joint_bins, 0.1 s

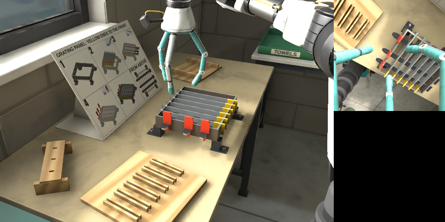R joints 103 63 -77 117 -78 106 -18, 411 -234 208, 0 0 -100, -26 -96 0, 78, tips 0 -46 200, 39 23 200, -40 23 200. Torso joints 275. Base. Camera 359 556 569, 9 -87 -49, -99 -10 0

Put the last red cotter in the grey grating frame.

128 127 128 126 128 129 127 132 128 123 128 132 130 128 124 130 128 128 128 128 128
